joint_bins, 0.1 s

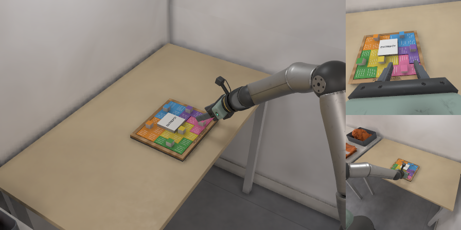R joints 41 35 10 100 79 20 74, 646 -294 71, 74 0 -67, 1 -100 0, 57. Torso joints 385. Base. Camera 130 687 965, 43 -64 -63, -83 -55 -1

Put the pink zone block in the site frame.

124 119 122 130 118 133 142 153 128 128 128 128
